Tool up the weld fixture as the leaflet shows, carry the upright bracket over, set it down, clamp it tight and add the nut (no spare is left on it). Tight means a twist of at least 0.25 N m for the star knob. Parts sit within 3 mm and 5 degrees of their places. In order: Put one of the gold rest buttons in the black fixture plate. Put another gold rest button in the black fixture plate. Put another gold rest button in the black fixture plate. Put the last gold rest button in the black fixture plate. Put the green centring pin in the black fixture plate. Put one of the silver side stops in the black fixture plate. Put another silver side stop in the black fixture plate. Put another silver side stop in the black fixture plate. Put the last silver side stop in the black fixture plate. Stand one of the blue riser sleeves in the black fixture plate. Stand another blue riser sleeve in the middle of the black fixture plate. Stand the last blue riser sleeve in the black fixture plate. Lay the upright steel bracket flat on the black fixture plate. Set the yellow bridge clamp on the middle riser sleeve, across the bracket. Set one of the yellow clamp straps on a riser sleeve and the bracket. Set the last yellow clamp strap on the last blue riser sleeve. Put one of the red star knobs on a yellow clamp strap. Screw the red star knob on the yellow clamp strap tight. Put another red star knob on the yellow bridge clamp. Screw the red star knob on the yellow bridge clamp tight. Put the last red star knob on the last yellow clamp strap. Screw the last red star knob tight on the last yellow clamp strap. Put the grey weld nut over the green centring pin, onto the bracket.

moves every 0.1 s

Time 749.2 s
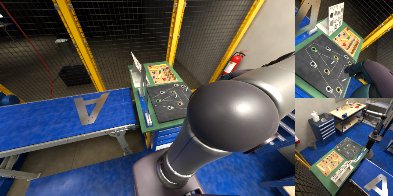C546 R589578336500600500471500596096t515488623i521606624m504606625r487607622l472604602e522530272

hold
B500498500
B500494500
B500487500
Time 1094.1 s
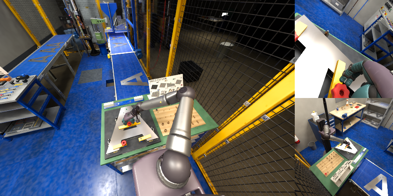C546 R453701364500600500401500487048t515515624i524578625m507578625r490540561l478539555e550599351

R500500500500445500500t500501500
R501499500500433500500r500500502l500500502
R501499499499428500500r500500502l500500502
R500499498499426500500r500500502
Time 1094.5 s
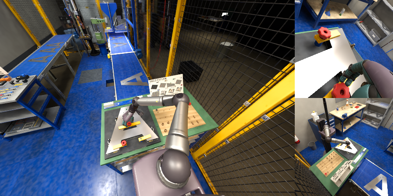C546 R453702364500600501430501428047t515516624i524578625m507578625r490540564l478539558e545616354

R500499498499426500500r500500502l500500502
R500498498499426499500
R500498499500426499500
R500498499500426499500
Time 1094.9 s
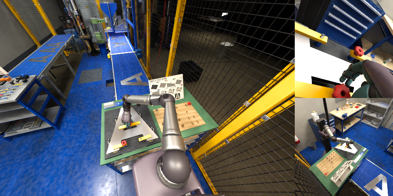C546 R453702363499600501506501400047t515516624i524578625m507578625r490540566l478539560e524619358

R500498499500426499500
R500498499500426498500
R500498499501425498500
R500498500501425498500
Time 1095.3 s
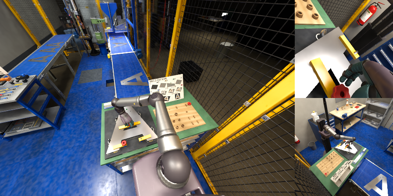C546 R453701363499600500578501437047t515516624i524578625m507578625r490540566l478539560e508616356

R500499500501426499500
R501499500501426499500
R501499500501426499500e501473497
R501498499501426499500
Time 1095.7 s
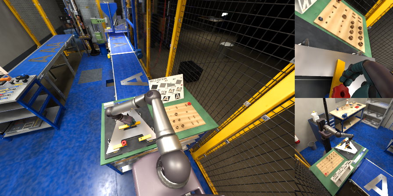C546 R453701364499600500599501516047t515516624i524578625m507578625r490540566l478539560e504607355

R501498499501426499500
R501498499501426500500
R501499498500426500500e530469497
R501499498500426500500
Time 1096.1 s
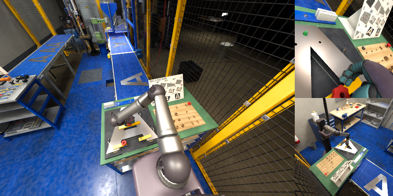C546 R453701364499600500554500584047t515516624i524578625m507578625r490540566l478539560e510597354

R501499497500426500500e545472495
R501499497501427500500
R502499497501427500500e551475491
R502499497500426500500
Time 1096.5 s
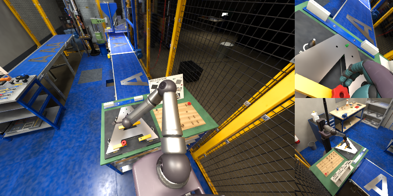C546 R453701364500600500475500597047t515516624i524578625m507578625r490540566l478539560e524587352

R502499498500426500500
R503499498500426500500
R503499499500426501500
R503499499499426501500
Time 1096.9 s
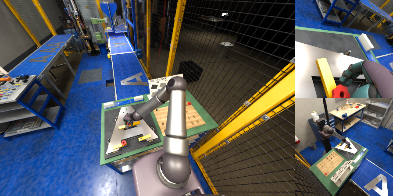C546 R452701363500600501411500546047t515516624i524578625m507578625r490540566l478539560e532580349

R504499500499427500500e490502502
R504499500499427500500e480510507
R503499500499427500500
R502498501499426500500
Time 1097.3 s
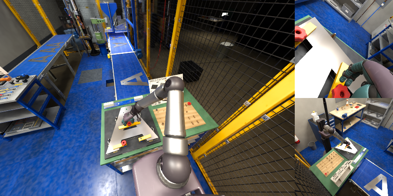C546 R453701363500600501403500475047t515516624i524578625m507578625r490540566l478539560e528582350

R502499501500426499500
R502499501500427499500
R501499501499440499500t500503500i500498500m500498500
R501500501499462499500t501513498i499494499m500493498r500500498l501500498
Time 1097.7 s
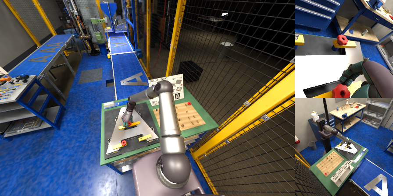C546 R453701363499600501460501408046t515516624i524577625m507578625r490540566l478539560e516590353

R500500500499482499500t501505500i500497500m500497499r499500500l501500500
Rt501513498i499493499m500493498r500500498l500500498
Rt499496501i501501500m500501501r500500501l500500501
Rt499496501m500502501
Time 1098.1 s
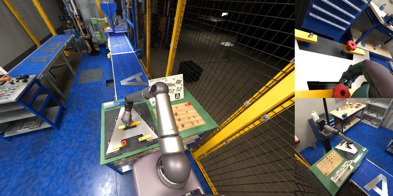C546 R453701363500600500475500403037t516521624i523573625m506573624r490540564l479539558e512593353

Rt500513498i500494499m500495499r500500501l501500500
Rt502530491i498485497m499486496r500500497l500500497
Rt504541484i498479495m499481493l501500497
Rr500500497
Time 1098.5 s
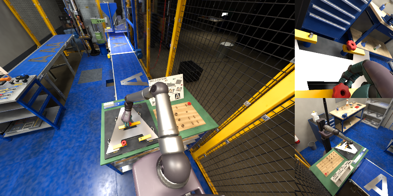C546 R453701363500600500475500403034t515523624i524572625m506572625r490540563l479539557e512593353

Rt505540484i497479494m500481493r500500497l501501498
Rl500500498
Rt505540483r500500497l500500498
Rr500500497l500500498
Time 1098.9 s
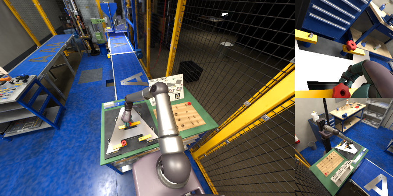C546 R453701363500600500475500403033t514523624i524571625m506571625r490540560l479539555e512593353

hold
Ri498479494r500501498l500501498
R501499499500504500500
R501499499500523500500
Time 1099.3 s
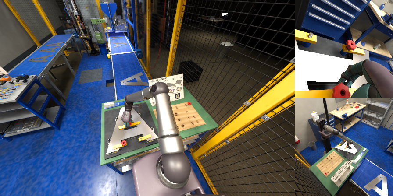C546 R453701363500600500473500404033t514523624i525571625m507571625r491541557l479541552e512593353

R501499499500545500500r499501499l500501499
R501499499500562501500
R501499499500570501500
R500499499500573501500t506539484r500502499e537473488
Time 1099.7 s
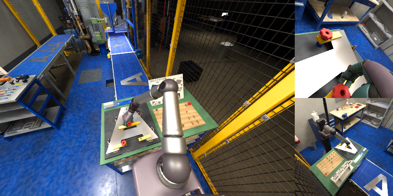C546 R453701363500600500426500433033t514523624i525571625m507571625r490541557l478541551e523587352

R500499499500574501500
R500499500500574500500
R501499500500574500500t505539484i496481494m499484494
R501499500500574500500t504538485i497482495
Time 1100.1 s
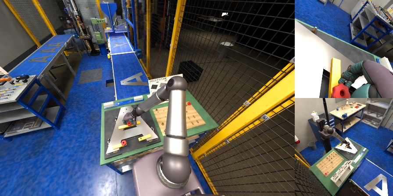C546 R452701364500600500402500521033t516523624i524571625m506570624r490543556l478541551e531580349

R501499500501574500500e507515506
R501499500501574500500
R501499500501573500500
R501499500501573500500m500485495e462526513
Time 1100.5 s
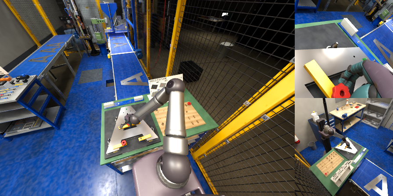C546 R453701364499600499450500586033t516523624i525571625m506570624r490543556l478541551e531585351

R501499500501573500500t503537486
R501499500501574499500e450530510
R501499500501574499500
R501499500500574499500
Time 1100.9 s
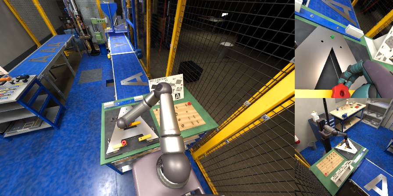C546 R453701364499600500530500595033t515522624i525570625m507571625r490543556l478541551e517594355

R501499500500574499500e460533503
R501499500500574499500t504536487i497483495m499486495
R501499500500574499500
R501499500500574499500e485535502
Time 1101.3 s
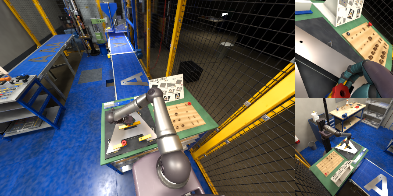C546 R453701364499600501591500542033t515522624i525570625m506571625r490543556l478541551e506604355

R502499500499574500500e486522500
R502499500499574500500
R502499500500574500500
R501499500500574500500
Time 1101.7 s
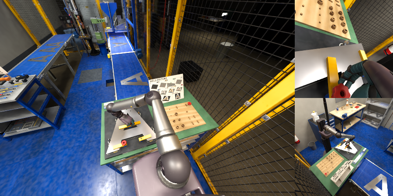C546 R454701363500600501592501462033t515522624i525570625m506570625r490543556l478541551e504610355

R501499500500574500500
R501499500499574501500
R502499500499574501500e548516506
R502499500500575501500e559515504
